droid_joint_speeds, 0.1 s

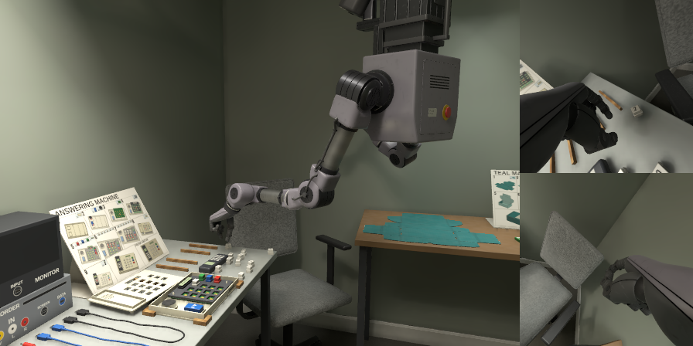R joints 34 28 99 28 -94 4, 592 -425 369, 0 0 -100, 100 0 0, 0, tips 33 78 94, 26 110 121, 5 40 64, -11 37 59, -27 36 54. L joints 20 1 67 -8 -49 16, 605 294 70, 3 -1 -100, -98 -21 -3, 13, tips 15 -27 124, 22 -66 126, 5 -43 74, -11 -40 66, -27 -38 59. Torso joints 730. Base. Camera -631 1177 543, 75 -65 -14, -66 -75 -1

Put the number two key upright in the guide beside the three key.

[0.00, 0.01, 0.00, 0.00, 0.00, 0.00, 1.00, 0.000, 0.000, 0.000, 0.000, 0.000, 0.000, 0.000, 0.000, 0.000, 0.000, 0.000, 0.000, 0.000, 0.000, 0.000, 0.44, -0.28, -0.99, -0.87, 0.28, 1.02, 0.86, 0.000, 0.000, 0.000, 0.000, 0.000, 0.000, 0.000, 0.000, 0.000, 0.000, 0.000, 0.000, 0.000, 0.000, 0.000, -0.001, 0.000, 0.000, 0.00]
